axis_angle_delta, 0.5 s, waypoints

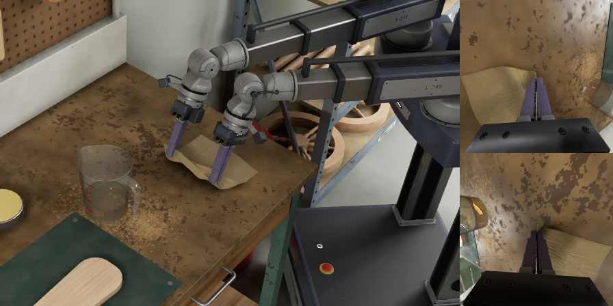R 759 183 33, 31 28 -91, -63 -66 -41, 2. L 664 282 32, 30 27 -91, 73 56 40, 2. Camera 949 1610 1287, -17 -74 -65, -98 15 9

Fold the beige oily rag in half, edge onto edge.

right position: -5.2 -4.2 2.6; rotation: 0.73 -0.64 -0.22 11.9; gripper: 0.0
left position: -5.5 -3.4 2.7; rotation: 0.56 -0.81 0.17 12.6; gripper: 0.0
